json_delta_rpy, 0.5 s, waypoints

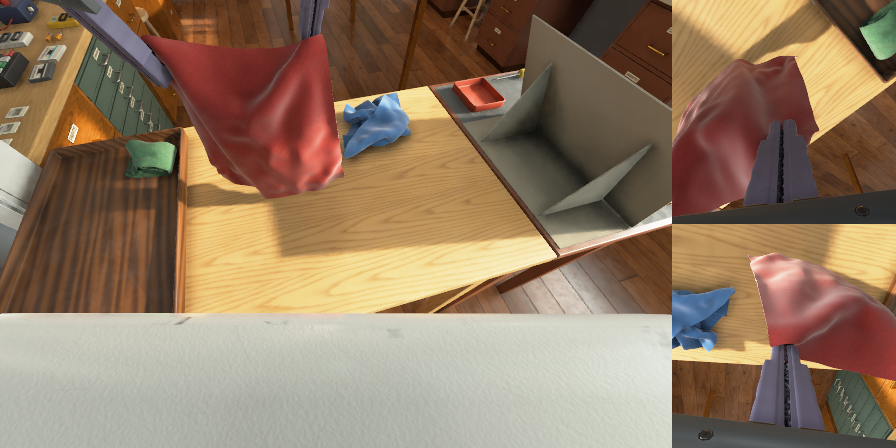R 543 37 342, 24 22 -95, -29 94 15, 2. L 508 257 297, 32 -14 -94, 40 92 0, 2. Base. Head 0 60. Camera 137 0 509, 50 0 -87, 0 -100 0

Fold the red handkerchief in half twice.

{"right": {"position": {"x": 55.0, "y": 20.1, "z": -10.0}, "rotation": {"roll": 0.2, "pitch": -3.0, "yaw": -1.2}}, "left": {"position": {"x": 55.0, "y": 25.1, "z": -10.0}, "rotation": {"roll": -0.3, "pitch": -1.2, "yaw": 6.2}, "grip": 0.00}, "base": {"forward": 0.6, "left": -0.1, "turn_left": 0.0}, "head": {"pan": 0.0, "tilt": -0.2}}
